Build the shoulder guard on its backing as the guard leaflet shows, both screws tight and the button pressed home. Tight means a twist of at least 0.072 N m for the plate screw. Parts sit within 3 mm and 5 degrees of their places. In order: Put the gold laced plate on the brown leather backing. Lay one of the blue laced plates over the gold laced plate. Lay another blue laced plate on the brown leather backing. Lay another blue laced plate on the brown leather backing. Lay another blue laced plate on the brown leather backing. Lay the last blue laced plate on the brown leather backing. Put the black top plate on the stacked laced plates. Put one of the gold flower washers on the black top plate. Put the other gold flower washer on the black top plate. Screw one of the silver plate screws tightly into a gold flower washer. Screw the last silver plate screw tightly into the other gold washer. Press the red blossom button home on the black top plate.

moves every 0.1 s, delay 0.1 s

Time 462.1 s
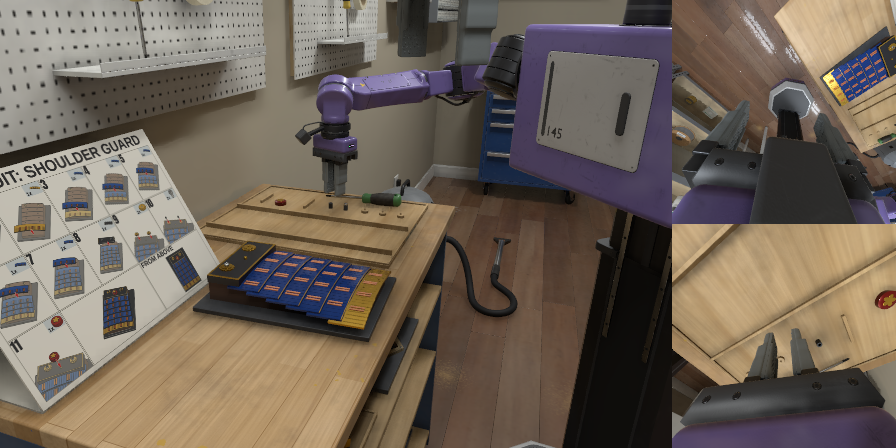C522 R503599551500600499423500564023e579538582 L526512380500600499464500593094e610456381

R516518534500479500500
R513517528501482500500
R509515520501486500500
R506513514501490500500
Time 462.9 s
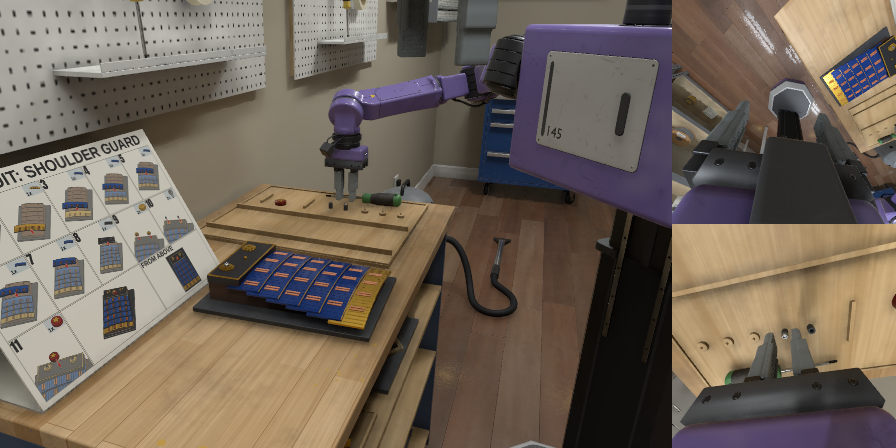C522 R509608566500600499407501536023e590538583 L526512380500600499464500593094e610456381

hold
R499502500500500500493
R499504500
R499505501
R499505501
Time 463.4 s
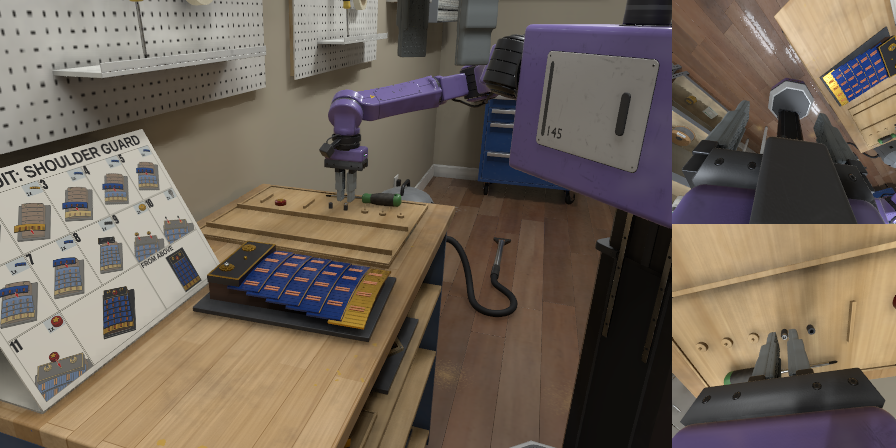C522 R509609566500600499407501536016e589538583 L526512379500600499464500593094e610456381

R499505501
R499505500
R500504500
hold
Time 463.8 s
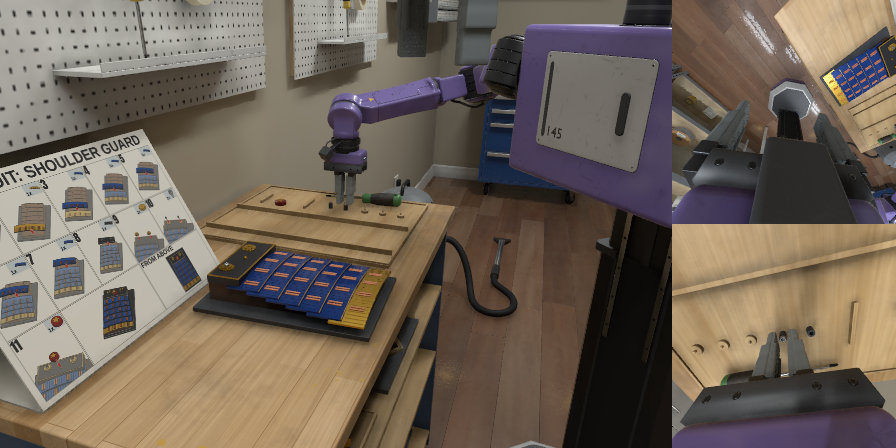C522 R508611566500600499407501536016e589539582 L526512380500600499464500593094e610456381

hold
hold
hold
R500499500500500500495
R501499500
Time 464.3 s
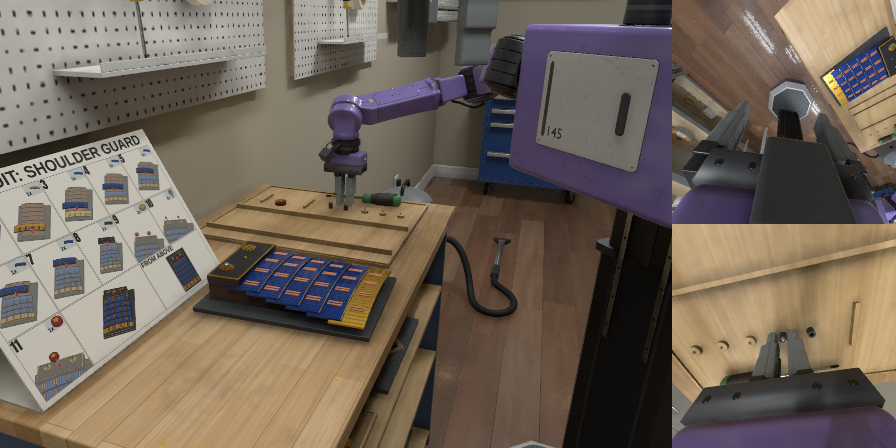C522 R508611566500600499407500536016e589539582 L526512380500600499464500593094e610456381

R501499500500500500497
hold
R500500499500500500497
hold
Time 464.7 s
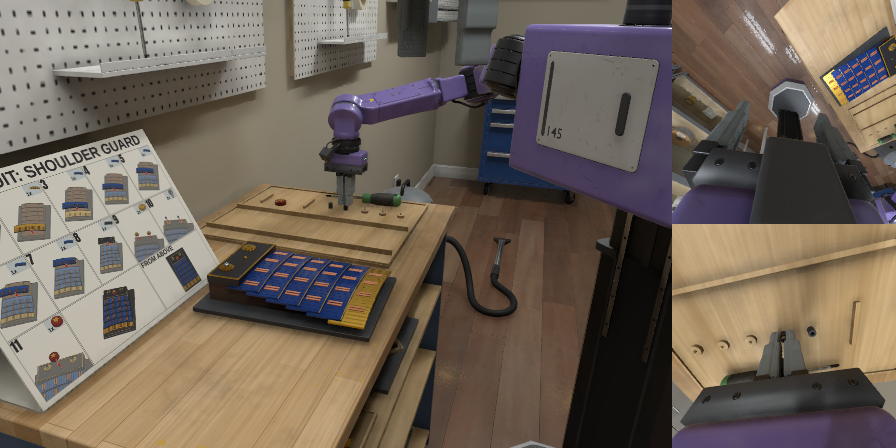C522 R509611566500600499407501536009e589539582 L526512379500600499464500593094e610456381

hold
R500500500
hold
R500498500
R500496500
R500493500
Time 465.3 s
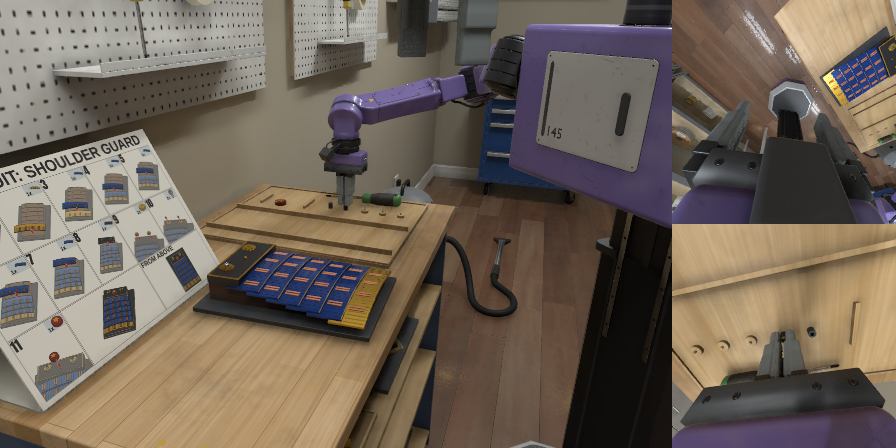C522 R508611566500600499407501536008e589539582 L526512380500600499464500593094e610456381

R500491500
R500489500
R500488500
R500487500
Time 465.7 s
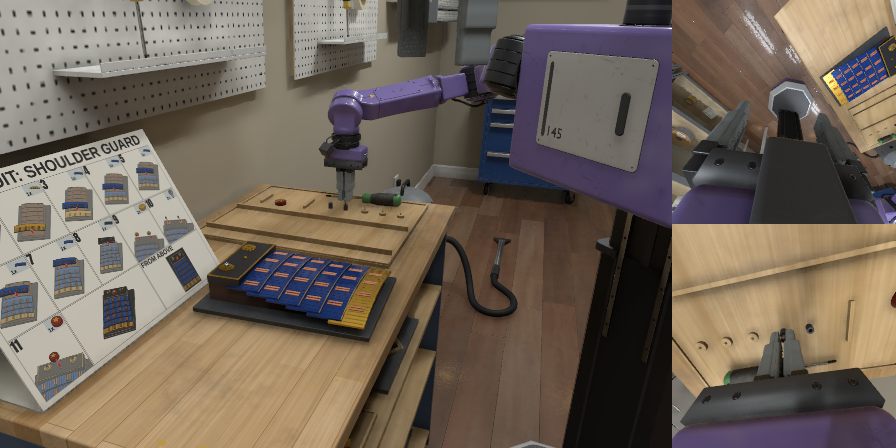C522 R508608566500600499407500536008e589538583 L526512380500600499464500593094e610456381

R500487499
R499489498
R498491497
hold
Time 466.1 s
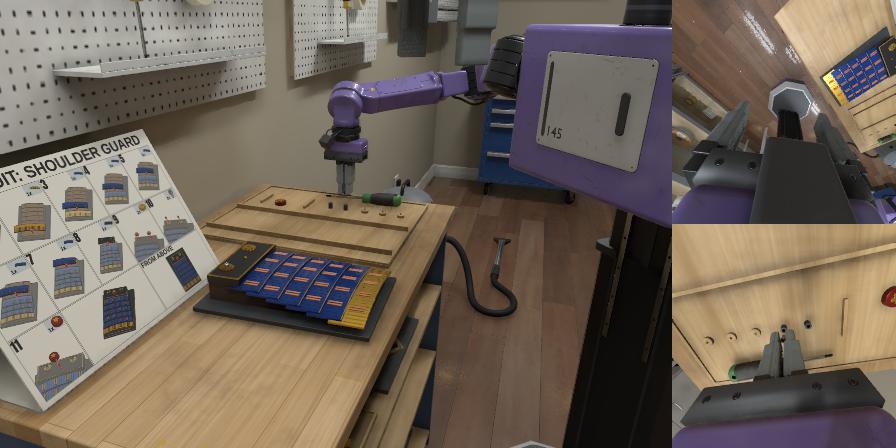C522 R508603566500600499407500536008e590537583 L526512380500600499464500593094e610456381

hold
hold
hold
R497496493
R492493484
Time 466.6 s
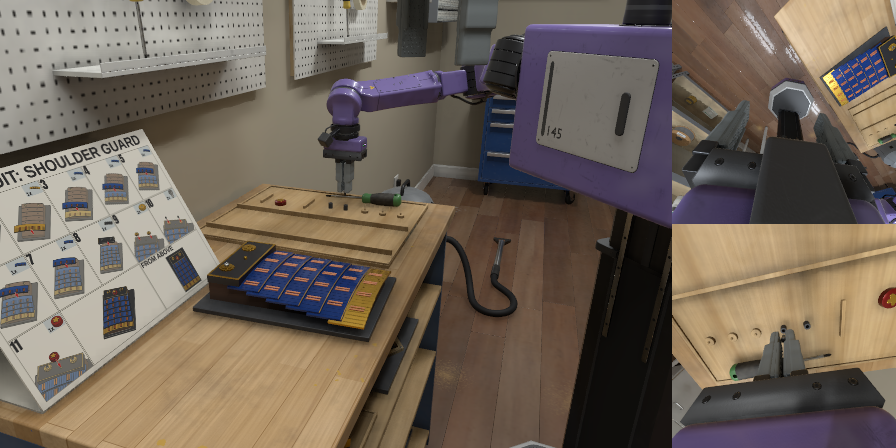C522 R508603565500600499407501537008e589537583 L526512380500600499464500593094e610456381

R486488472
R481486464501499500500
R478484459
R477486458
